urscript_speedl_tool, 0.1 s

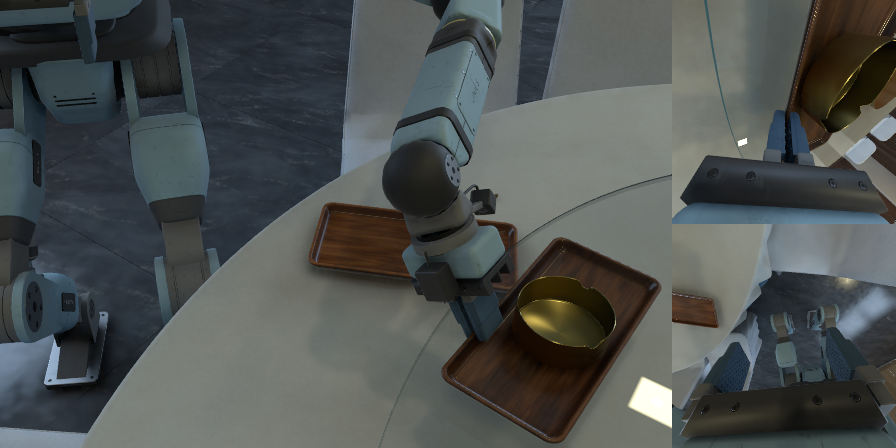R -292 335 653, 0 100 0, -98 0 -18, 94. L 162 584 526, 42 84 -33, 66 -54 -53, 4. Camera 678, 1 65 76, 100 -1 0

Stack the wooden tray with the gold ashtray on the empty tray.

speedl(in_tool([0.000, 0.000, 0.000, 0.00, 0.00, 0.00]), a=5) # right
rq_move(0) # right
speedl(in_tool([0.032, -0.042, -0.043, 0.00, -0.10, 0.16]), a=5) # left
rq_move(255) # left
